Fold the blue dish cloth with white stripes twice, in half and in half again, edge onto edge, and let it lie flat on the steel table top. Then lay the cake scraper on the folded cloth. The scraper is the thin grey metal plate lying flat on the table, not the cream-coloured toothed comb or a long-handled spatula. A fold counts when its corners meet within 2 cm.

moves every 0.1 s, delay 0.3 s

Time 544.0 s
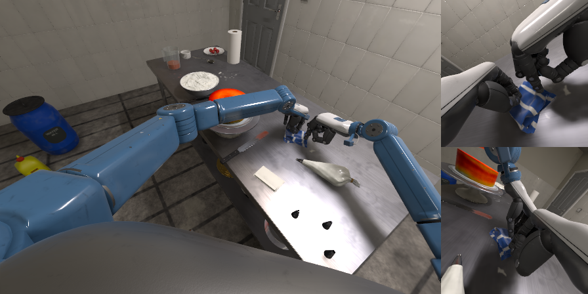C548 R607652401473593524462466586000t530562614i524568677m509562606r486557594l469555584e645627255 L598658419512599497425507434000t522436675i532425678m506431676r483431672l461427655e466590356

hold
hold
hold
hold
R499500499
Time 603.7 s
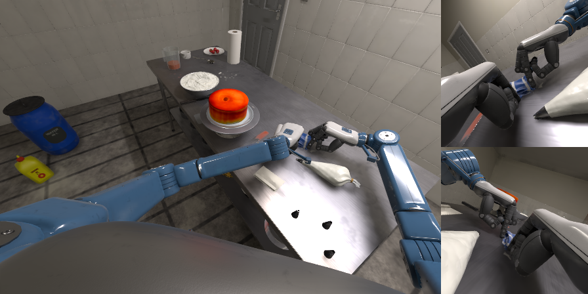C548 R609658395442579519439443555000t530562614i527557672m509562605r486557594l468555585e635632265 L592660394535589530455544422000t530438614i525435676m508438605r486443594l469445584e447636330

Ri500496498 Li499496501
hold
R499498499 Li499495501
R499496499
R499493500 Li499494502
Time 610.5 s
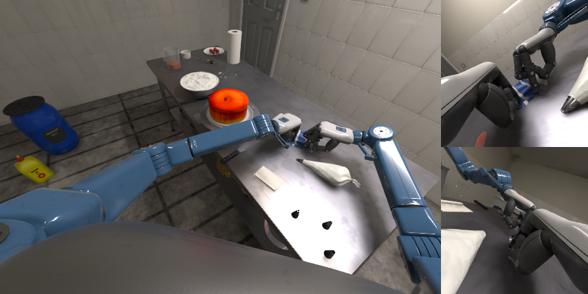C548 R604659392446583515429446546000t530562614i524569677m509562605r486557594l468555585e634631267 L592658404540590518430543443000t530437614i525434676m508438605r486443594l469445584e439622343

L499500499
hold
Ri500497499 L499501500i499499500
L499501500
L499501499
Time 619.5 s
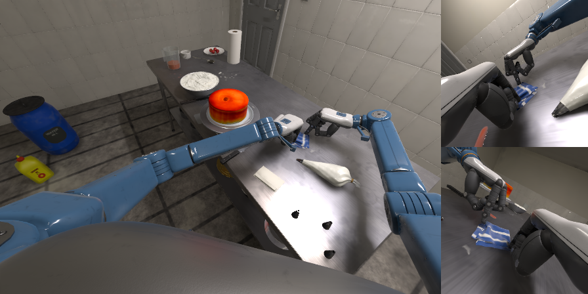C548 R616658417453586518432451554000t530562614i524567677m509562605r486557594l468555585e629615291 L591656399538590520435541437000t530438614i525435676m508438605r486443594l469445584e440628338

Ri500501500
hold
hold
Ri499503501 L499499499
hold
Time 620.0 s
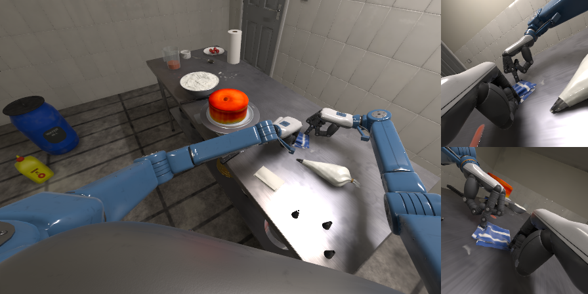C548 R616658417453586518432451554000t530562614i525567677m509562605r486557594l468555585e629615291 L591659399538590520435542437000t530438614i525435676m508438605r486443594l469445584e440628338

L499500499
hold
Ri500502501 L499500499
L499500500
hold
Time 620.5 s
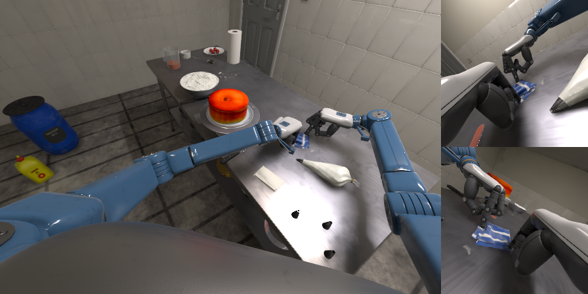C548 R616658417453586518432451554000t530562614i524568677m509562605r486557594l468555585e629615291 L591659399538590520435542437000t530438614i525435676m508438605r486443594l469445584e440628338

Li499497501
Li499496501
hold
R499494499 L499498499501500500500i499495502
R499483499i499500500 L498495499501500499500
R497475494i499499500 L498494499502500498500i499494502
R494472484501499501500i500498500 L498496499503500497500i500498501
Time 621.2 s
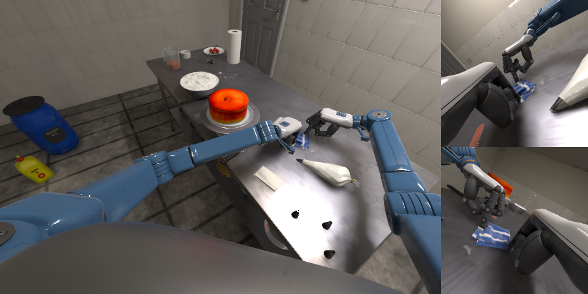C548 R616658417453586518432451554000t530562614i525569677m509562605r486557594l468555585e629615291 L591659400538590520435542437000t530438614i525435676m508438605r486443594l469445584e440628338

R490479473501497502500 L498498499503500497500i500501500
R486489464501496504500 L498499499503500497500
R483498460501495504500 L499501499503499497500
R483502460501495505500e505519471 L499505499
R484505466501495504500 L499504500501500498500
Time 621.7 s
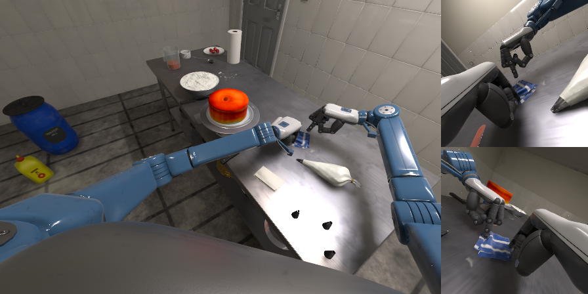C548 R614648411452586518431450552000t530562614i524568677m509562605r486557594l468555585e633619284 L591658400541588523436546438000t530437614i524430677m508438605r486443594l469445584e439630336

R488514476500496503500
R491520487
R494521495 Li500498501
R496518499
R497514500 L499500499
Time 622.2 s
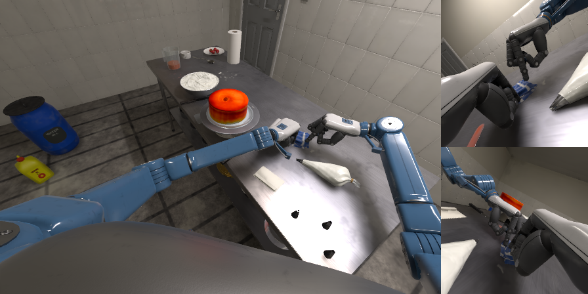C548 R606650394447583517430446546000t530562614i525567677m509562605r486557594l468555585e635629268 L591659400544586526438550440000t530437614i525433676m508438605r486443594l469445584e438633334

R498508500
R499503500500500500500
Li499500500
hold
R499501499
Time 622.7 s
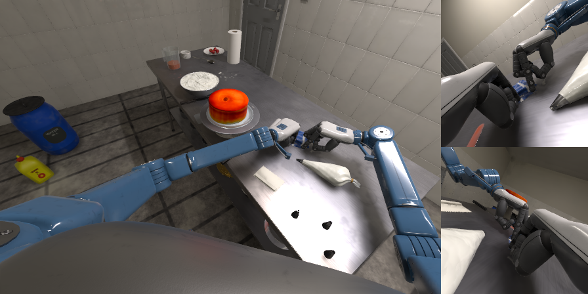C548 R604659393445582516430445546000t530562614i524567677m509562605r486557594l468555585e633632268 L591659400544586526438550440000t530437614i525431677m508438605r486443594l469445584e438633333

Ri500501500 Li500501500
hold
hold
Ri499503501 Li500501500
Li500502499
hold
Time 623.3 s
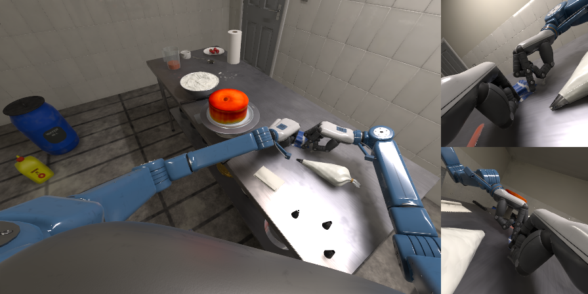C548 R604659393445582516431445546000t530562614i525567676m509562605r486557594l468555585e633632268 L591659400544586526438550439000t530437614i524431677m508438605r486443594l469445584e438634333

hold
Li499498501
hold
Ri500499500 L497500500i499497501
L495500500
L494500500
L494500501
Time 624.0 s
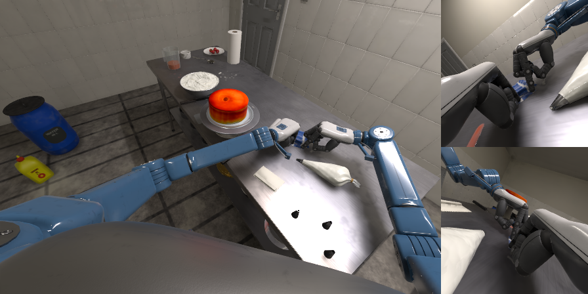C548 R604659393445582516431445546000t530562614i524569677m509562605r486557594l468555585e633632268 L591659400544586526438550439000t530438614i525434676m508438605r486443594l469445584e438634333

L494500501
Ri500498499 L494500501
hold
Ri500497499
Ri501496499 Li500501500
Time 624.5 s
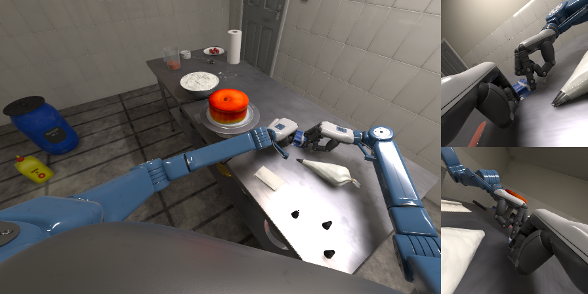C548 R604659393445582516431445546000t530562614i524570677m509562605r486557594l468555585e633632268 L588660401544586526438550440000t530437614i524431677m508438605r486443594l469445584e436634333

hold
Ri501496499 L498499500
L496500500i500502499
Ri500496499 L495500501
L495500501
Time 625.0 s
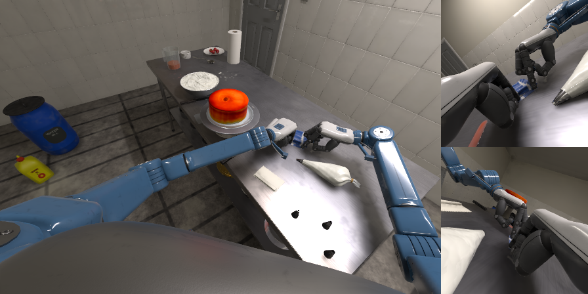C548 R604659393445582516431445546000t530562614i524569677m509562605r486557594l468555585e633632268 L588660401544586526438550440000t530437614i524431677m508438605r486443594l469445584e435634333

L495500501i500503499
L494500500i500504499
L494501500
Li500503499
Ri501495498
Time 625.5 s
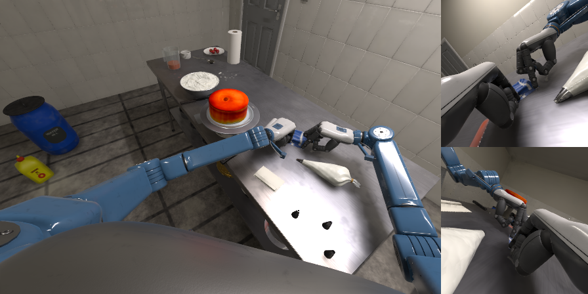C548 R604659393445582516431444546000t530562614i524569677m509562605r486557594l468555585e633632268 L586660401544586526438550440000t530437614i524431677m508438605r486443594l469445584e434633333

hold
Li500502499
R499498499500500500500
R499493498i501494498
R499488498i501494498
R499486505i500499500 Li500499500
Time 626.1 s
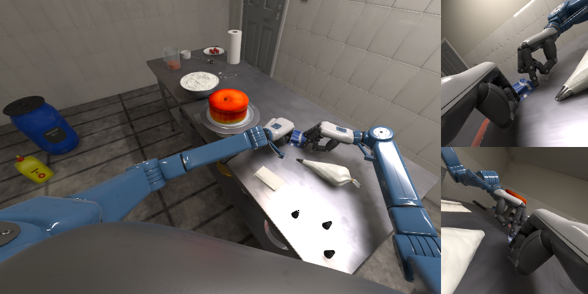C548 R604659393445582516431444546000t530562614i524569677m509562605r486557594l468555585e633632268 L585660402544586526438550440000t530437614i525433677m508438605r486443594l469445584e433633333

R498489512i499504502 L499501499
R498497513i499504501
R499505507500500499500i500503501 Li499498501
R499509502i500502501
R499509500 Li499497501
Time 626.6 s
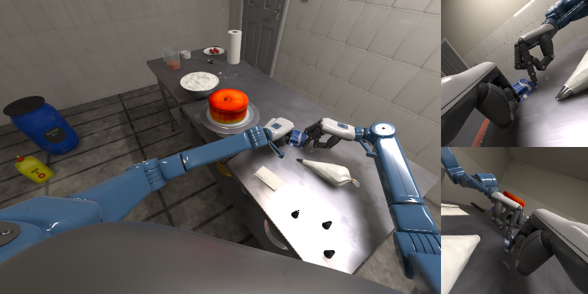C548 R604654396445582516431444546000t530562614i525565676m509562605r486557594l468555585e633630271 L585660402544586526438550440000t530438614i525435676m508438605r486443594l469445584e433633334

R499506499i499502501 Li499497501
Li499497501
hold
hold
hold
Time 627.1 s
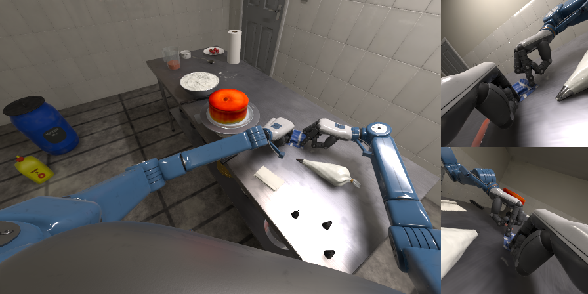C548 R604658398445582516430445546000t530562614i525568677m509562605r486557594l468555585e631630273 L585660402544586526438550439000t530437614i524433677m508438605r486443594l469445584e433633333

hold
Li500501500
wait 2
R499500499
Li500502499
Ri500502500
hold
Li500504499
R499496499i499504501
R498490499 Li500503499
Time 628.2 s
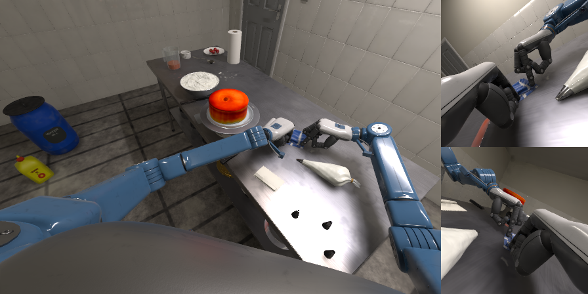C548 R604658398445582516430445546000t530562614i525567677m509562605r486557594l468555585e631630273 L585660402544586526438550440000t530437614i524430677m508438605r486443594l469445584e433633333

R496490501
R493495502i499503501 Li500502499
R492503502
R495507501i500502501
R498507500 Li500499500
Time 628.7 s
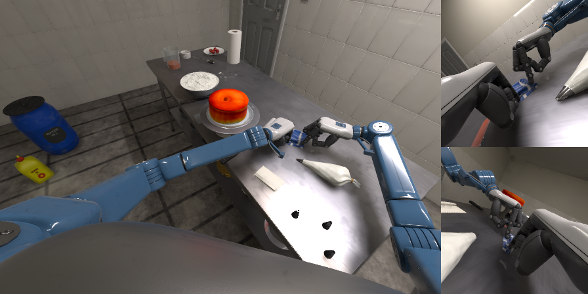C548 R604656398445582516430445546000t530562614i525566676m509562605r486557594l468555585e632630273 L585660402544586526438550440000t530437614i525433676m508438605r486443594l469445584e433633333

R499503499
Li499498501
hold
R499500499 Li499497501
hold
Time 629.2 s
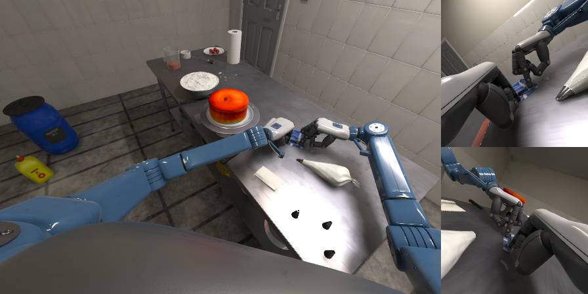C548 R602658399445582516430445546000t530562614i525568677m509562605r486557594l468555585e630630274 L585660402544586526438550440000t530438614i525435676m508438605r486443594l469445584e433633333

hold
Ri499499500
hold
hold
Li499498501
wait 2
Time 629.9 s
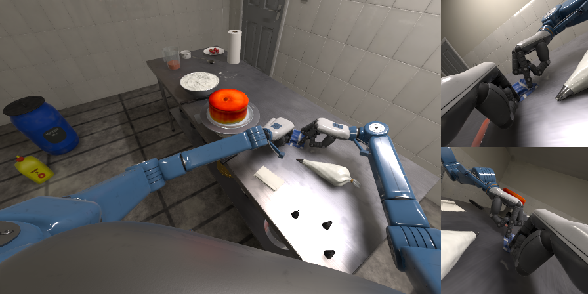C548 R602658399445582516430445546000t530562614i524568677m509562605r486557594l468555585e630630274 L585660402544586526438550440000t530437614i524432677m508438605r486443594l469445584e433633333

hold
R500500499 Li500501500
R502500498
R504500497
R504500497 Li500501499
R504500497 Li500502499
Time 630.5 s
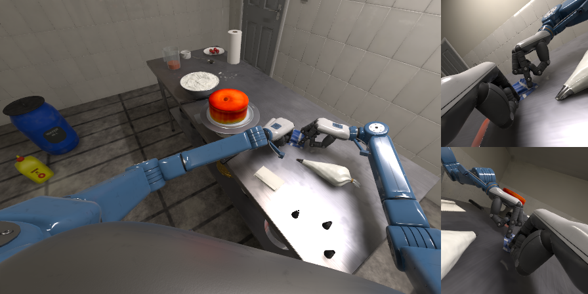C548 R602658399445582516430445546000t530562614i524567677m509562605r486557594l468555585e630630274 L585660402544586526438550440000t530437614i524430677m508438605r486443594l469445584e433633333

R504501498
R503501498 Li501505499
Li501506498
Li500503499
Li500502499
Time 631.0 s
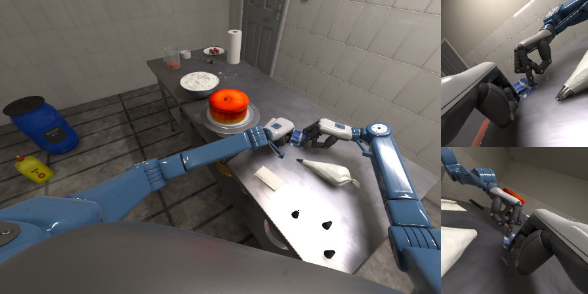C548 R605658398445582516430445546000t530562614i524569677m509562605r486557594l468555585e631630273 L585660402544586526438550440000t530437614i524430677m508438605r486443594l469445584e433633333

hold
R500500499 Li500503499
R502500498 Li501505498
R503500498i500498499 Li501506498
R504500497 Li501506497
R504501497 Li501507497
R504501497i499501500 Li501508497
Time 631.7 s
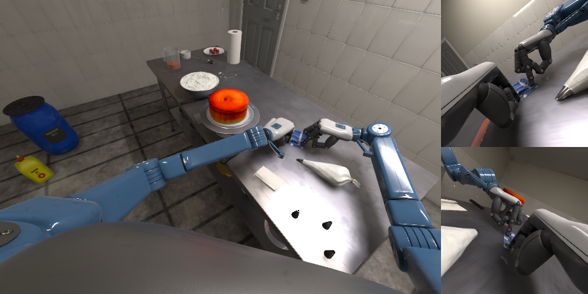C548 R605658397445582516430445546000t530562614i524569677m509562605r486557594l468555585e631630273 L585660402544586526438550440000t530437614i525432676m508438605r486443594l469445584e433633333

hold
Li501507497
Ri499502501 Li501507497
R500500499i499503501
Ri499501500 Li501507497
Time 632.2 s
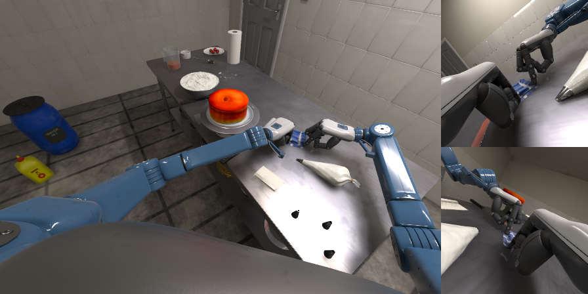C548 R607658397445582516430445546000t530562614i525567676m509562605r486557594l468555585e632630273 L585659402544586526438550440000t530437614i525437675m508438605r486443594l469445584e433633333

Li502509496
Ri500498499
Ri500497499 L498497498i501506497
Ri500496499 L498495496i499502499
Ri500495499 L497488496
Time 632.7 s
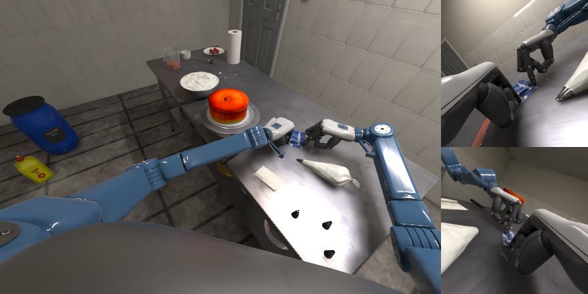C548 R607658397445582516430445546000t530562614i524571677m509562605r486557594l468555585e632629273 L585659402544586526438550440000t530437614i527441673m508438605r486443594l469445584e433633333

L496479497i499497502
L491473504498500503500i499495502
L486474514495500506500i499495502
L483478521493501508500i499496502
L484485520492501508500i499494502
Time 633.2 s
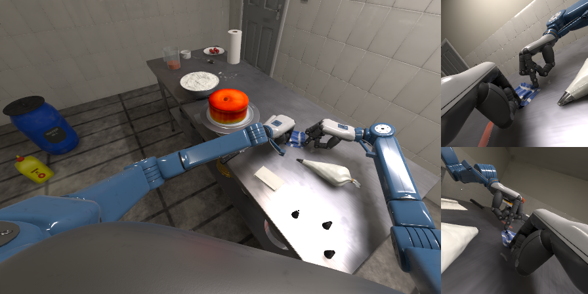C548 R607658397445582516430445546000t530562614i524568677m509562605r486557594l468555585e632629273 L584654401544586526438550439000t530438614i526440674m508438605r486443594l469445584e432632334

L488490514494501506500
hold
L498498500
hold
hold
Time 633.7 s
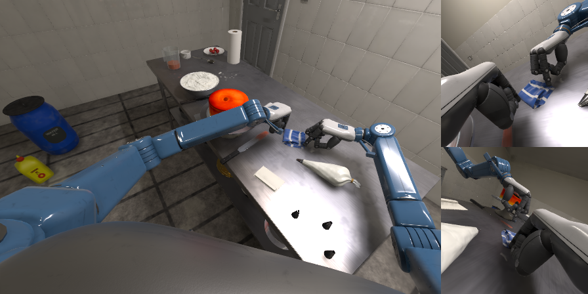C548 R607658397445582516430445546000t530562614i524568677m509562605r486557594l468555585e632629272 L576646409533593516433536435000t530438614i525434676m508438605r486443594l469445584e430617345

L503504495501497499500
Ri500499499 L506508491502493498500
L508512487503490498500e515524484
Ri500498499 L508513488504489498500e516525482
Ri501494498 L507516489503491497500
Ri501492498 L505518493502494498500
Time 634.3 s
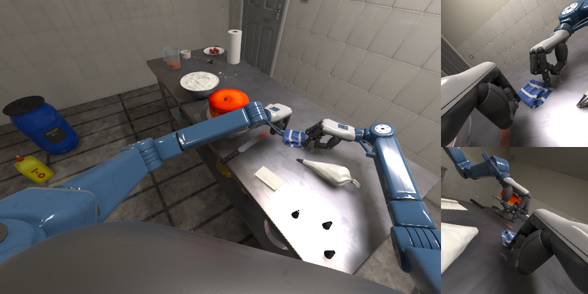C548 R607658397445582516430445546000t530562614i524568677m509562605r486557594l468555585e632629272 L578648407534592518436537433000t530438614i525435676m508438605r486443594l469445584e431620343

R498500499i501491497 L502518497502497499500i500498501
Ri501495498 L500516498
L499510499
Ri500498499 L499501499
Ri500497499 L499491500i499499500
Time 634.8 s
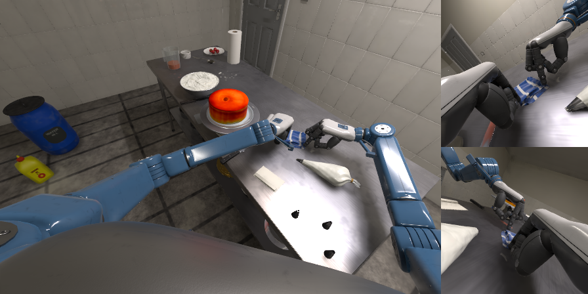C548 R607658397445582516430445546000t530562614i525564675m509562605r486557594l468555585e632629273 L581656404534590527446542427000t530438614i525434676m508438605r486443594l469445584e437631335

Ri501496498 L500484502
Ri500497498 L503482511
L506488519e512485513
L506499520i500501500
Ri501496499 L504508514
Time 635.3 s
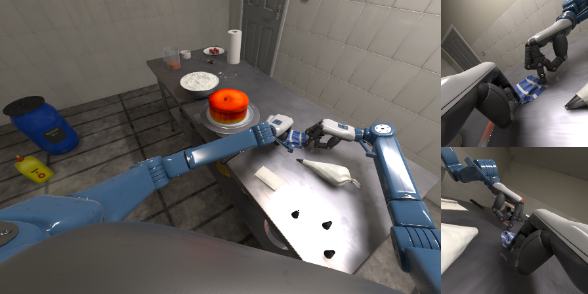C548 R607658397445582516430445546000t530562614i525563675m509562605r486557594l468555585e632629273 L581656404534590527446542427000t530437614i524432677m508438605r486443594l469445584e437632335

Ri501495498 L501514506i500501500
Ri501494498 L499513501
Ri501494497 L499508499
L499501499
Ri501494497 L499491499
